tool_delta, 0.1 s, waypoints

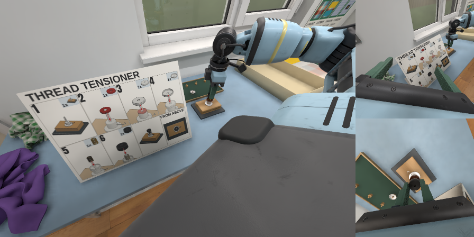R 154 343 439, 0 100 -1, -5 -1 -100, 28. L -294 93 30, 17 28 94, 88 38 -28, 110. Base. Head -42 50. Camera 1202, 0 76 64, 100 0 0

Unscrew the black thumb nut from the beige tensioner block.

R500500502500500444495 L500500500 B500500500 E505501
